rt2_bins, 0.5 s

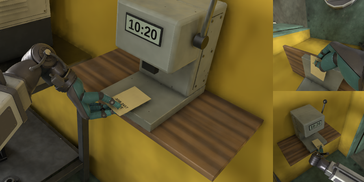R 618 49 46, 76 -65 -7, -18 -11 -98, 0, tips 16 43 121, 21 56 121, 4 52 123, -12 50 119, -28 75 108. Camera 183 -366 539, 63 51 -59, 67 -73 9

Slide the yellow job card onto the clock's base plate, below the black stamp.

0 132 125 115 114 148 142 255 128 125 130 128 130 128 128 129 128 128 128 128 128 128 128
